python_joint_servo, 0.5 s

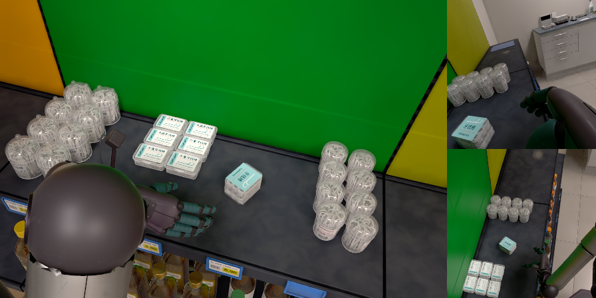R joints -94 39 31 101 101 -90 21, 36 504 97, 37 70 -61, 91 -42 7, 90, tips 15 -6 125, 21 99 126, 4 99 126, -12 100 122, -28 99 105. Torso joints 730. Camera 197 72 728, -16 67 -72, 96 28 5
arm.servo_j([-1.638, 0.678, 0.545, 1.756, 1.760, -1.577, 0.358])
arm.gripper.move(0.090)
arm.move_thumb(0.015, -0.006, 0.125)
arm.move_index(0.021, 0.099, 0.126)
arm.move_middle(0.004, 0.099, 0.126)
arm.move_ring(-0.012, 0.100, 0.122)
arm.move_little(-0.028, 0.099, 0.105)
torso.move(0.730)

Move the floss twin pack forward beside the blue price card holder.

arm.servo_j([-1.536, 0.839, 0.457, 1.577, 1.578, -1.406, 0.262])
arm.move_ring(-0.013, 0.100, 0.122)
